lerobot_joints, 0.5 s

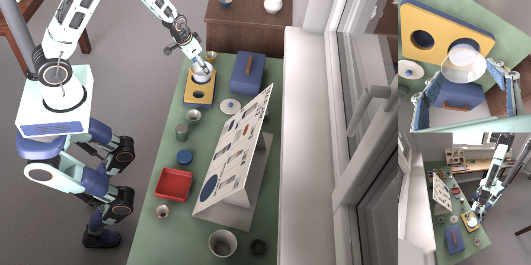R joints -19 32 6 116 -16 9 13, 525 224 102, 35 16 -92, -43 90 0, 92. Torso joints 307. Base. Camera 400 -955 1152, 6 62 -78, 99 -10 0
{"j1.pos": -19.4, "j2.pos": 32.3, "j3.pos": 5.7, "j4.pos": 116.0, "j5.pos": -15.8, "j6.pos": 9.2, "j7.pos": 13.4, "grip.pos": 67, "t1.pos": 307.2, "forward.pos": 0.0, "left.pos": 0.0, "turn_left.pos": 0.0}

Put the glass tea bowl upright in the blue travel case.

{"j1.pos": -21.8, "j2.pos": 37.1, "j3.pos": 3.9, "j4.pos": 113.7, "j5.pos": -15.9, "j6.pos": 8.4, "j7.pos": 14.4, "grip.pos": 60, "t1.pos": 307.2, "forward.pos": 0.0, "left.pos": 0.1, "turn_left.pos": 0.0}
